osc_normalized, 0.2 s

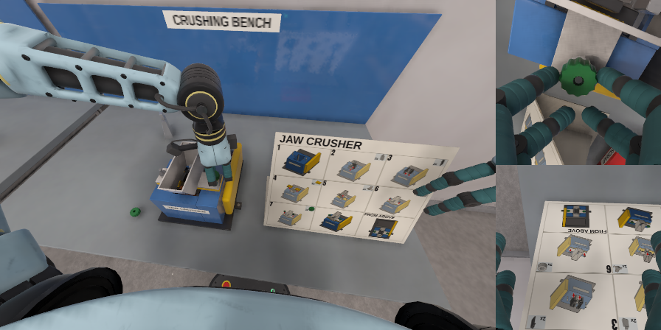R 284 -369 271, 0 0 -100, 0 100 0, 112, tips 19 -66 131, 19 66 131, -19 66 131, -19 -66 131. L 364 99 185, 0 0 -100, 95 30 0, 29, tips 18 22 131, 19 -23 131, -19 -10 128, -19 11 128. Camera 127 6 543, 60 5 -80, 9 -100 0

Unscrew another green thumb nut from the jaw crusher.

[0.000, 0.000, 0.000, 0.000, 0.000, 0.000, -1.00, 0.000, 0.000, 0.000, 0.000, 0.000, 0.000, 0.000, 0.000, 0.000, 0.000, 0.000, 0.000, -0.031, 0.000, 0.002, 0.001, 0.003, -0.435, 0.19, 0.001, 0.037, 0.001, 0.000, -0.040, 0.001, 0.000, -0.077, 0.013, 0.000, 0.070, 0.013]
